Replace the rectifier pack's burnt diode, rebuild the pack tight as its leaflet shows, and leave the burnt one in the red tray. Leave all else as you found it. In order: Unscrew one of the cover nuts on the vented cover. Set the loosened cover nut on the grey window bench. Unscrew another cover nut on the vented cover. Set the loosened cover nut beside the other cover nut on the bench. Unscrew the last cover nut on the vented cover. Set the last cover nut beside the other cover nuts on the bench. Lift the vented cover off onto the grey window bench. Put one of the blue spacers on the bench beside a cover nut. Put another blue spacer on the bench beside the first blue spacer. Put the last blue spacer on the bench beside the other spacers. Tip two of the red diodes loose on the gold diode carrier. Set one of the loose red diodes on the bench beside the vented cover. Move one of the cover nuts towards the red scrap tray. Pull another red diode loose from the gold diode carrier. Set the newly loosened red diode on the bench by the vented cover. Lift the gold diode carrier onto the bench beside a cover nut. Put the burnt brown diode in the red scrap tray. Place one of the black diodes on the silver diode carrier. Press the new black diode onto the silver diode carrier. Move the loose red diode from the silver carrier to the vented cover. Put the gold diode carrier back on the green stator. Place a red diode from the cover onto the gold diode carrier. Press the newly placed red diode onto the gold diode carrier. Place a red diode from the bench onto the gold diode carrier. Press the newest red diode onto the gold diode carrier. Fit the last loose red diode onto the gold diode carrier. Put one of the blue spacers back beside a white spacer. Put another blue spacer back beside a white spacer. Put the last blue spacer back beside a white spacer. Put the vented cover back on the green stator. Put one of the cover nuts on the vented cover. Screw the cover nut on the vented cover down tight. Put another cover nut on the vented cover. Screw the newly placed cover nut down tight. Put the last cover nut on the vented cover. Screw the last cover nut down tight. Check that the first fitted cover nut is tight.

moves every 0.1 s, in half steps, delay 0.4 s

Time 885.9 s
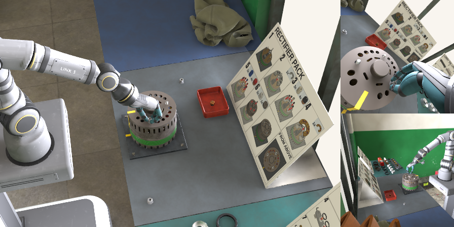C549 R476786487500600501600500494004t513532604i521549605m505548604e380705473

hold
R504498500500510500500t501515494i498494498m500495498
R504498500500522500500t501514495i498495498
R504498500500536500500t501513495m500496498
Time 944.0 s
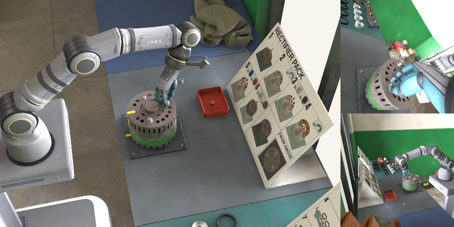C549 R487786505500600499430499428006t513529604i521548605m505547604e432731498

Rt500502499i500499499m500499499
Rt500499500i500501500m500501500
Rt500498500i500501500m500501500
Rt500497500i500502500m500502500
Rt500497500i500502500m500503500
Rt500494500i500507500m500506500
Rt500496500i499507500m500506500
Ri499505500
Ri499501500m501503501
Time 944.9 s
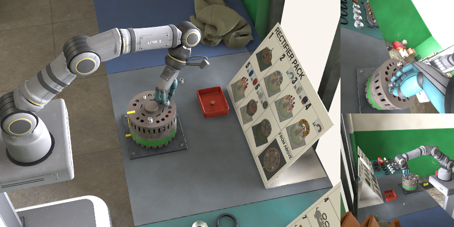C549 R487785505501600499430499428012t512526604i521551605m505550605e432731498

hold
Ri500499500
hold
hold
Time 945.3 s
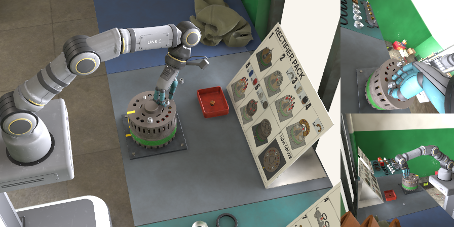C549 R487785505500600498430499428021t512522604i520557605m505556605e432731498

R500496500502496500500
R502490500502488500500
R502486500500476500500
R500486500500460500500
R500490500500430500500
R500494498500402500500e442436484
R498496498500384500500
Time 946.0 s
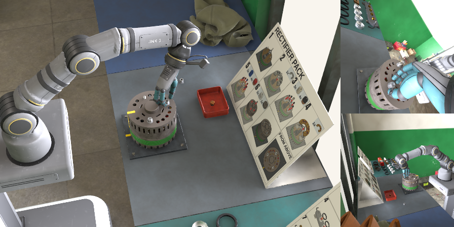C549 R487785505500600499433500426021t512522604i520556605m506556605e431731498

R498496498500378500500
R498498500500378498500
R500498498500378498500
R500498498502378500500
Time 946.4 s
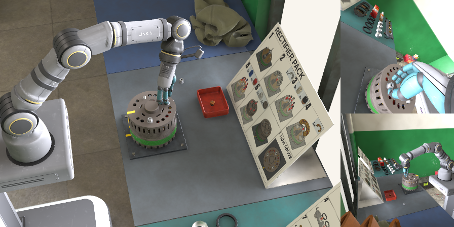C549 R488783505500600499467500406021t512522604i520556605m506556605e425723498

R500498498502378500500
R498500498502380500500
R498500498502384500500
R500498498500396500500
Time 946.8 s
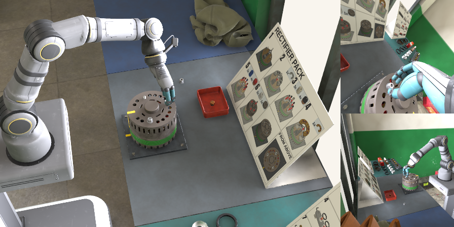C549 R488783504501600500543499410021t512522604i520556605m506556605e410711491

R504498498502412500500
R504498496502422500500
R504500496502426500500
R504498498502428498500
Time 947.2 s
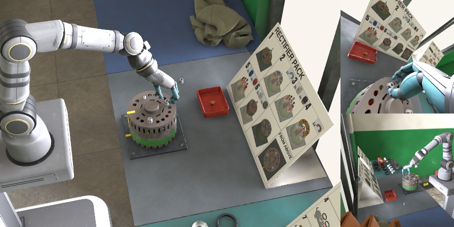C549 R488783505500600501594501466021t512522604i520556605m506556605e395706484

R504498500502426500500
R504498500502418500500
R504500500502402500500
R504500500502386498500
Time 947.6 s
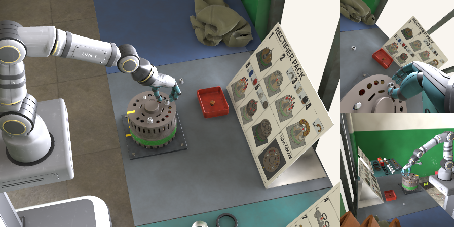C549 R488783505499600501598501519021t512522604i520556605m506556605e392705482

R504500500502378500500
R502498500502376500500
R502500498502376500500
R502500498500376500500
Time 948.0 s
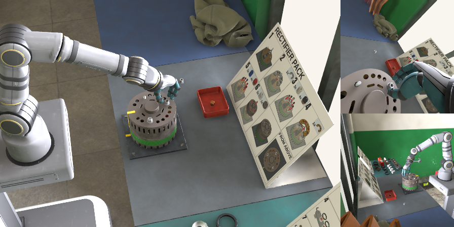C549 R488783505499600501576501565021t512522604i520556605m506556605e398706480

R502502498500376502500
R500502500500376502500
R500502498500378500500
R500502500498388500500
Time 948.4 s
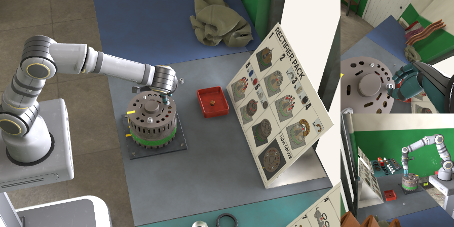C549 R488782506499600501498499600021t512522604i520556605m506556605e419716474

R502506500498414500500
R502510500498442500500
R500514500498466500500
R500514500498480500500
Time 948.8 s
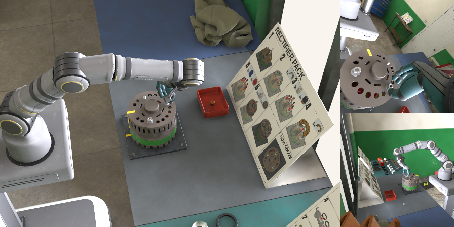C549 R488782506499600501428499569021t512522604i520556605m506556605e434730477

R500512500
R500510500
hold
R500502498500500500500
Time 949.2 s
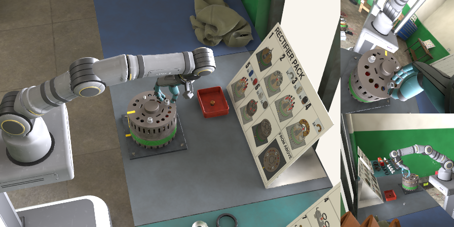C549 R488784506499600500408499539021t512522604i520556605m506556605e438735481

hold
hold
hold
R498498500
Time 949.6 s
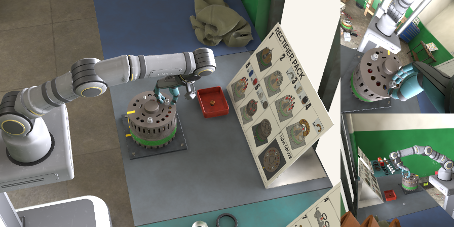C549 R488786506499600499407499537021t512522604i520556605m506556605e438736481

Rt500502500i500497500m500497500
Rt500505500i500495500m500495500
Ri500495500m500495500
Rt500504500i500495500m500494500
Rt500504500i500496500
Rt500501500i500499500m500499500
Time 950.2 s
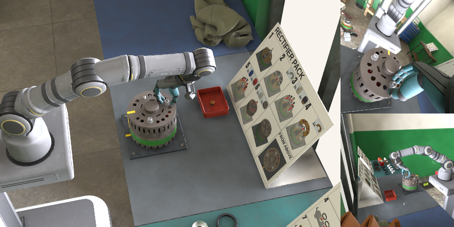C549 R487786506499600499407499537021t512522604i520556605m506556605e438735481

Rt501508498i499496498m499497498
Rt502515494i499492496m499494496
Rt502519492i498490496m499492495
Rt502517493m500492496
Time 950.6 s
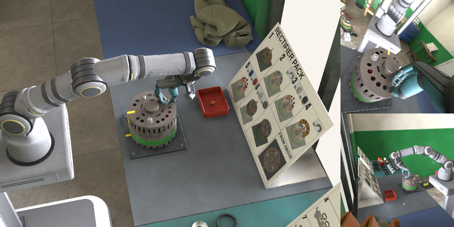C549 R487786506499600499407499537009t512528604i520550606m506549606e438735481

Rt503517493m500491496
Ri498490497
hold
hold
R500498498
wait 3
R500498498500512500500
R500498498500526500500
R500498498500544500500
R500498498500558500500
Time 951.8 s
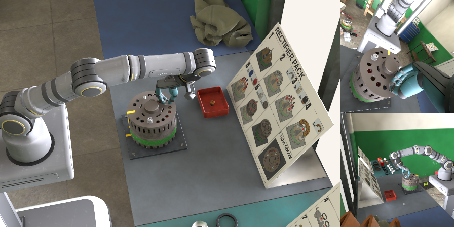C549 R487786506499600499407499537007t512530604i519549605m505549605e438736481

R500498498500566500500
R498498498500570500500
R498498498500570500500
R498498498500570500500
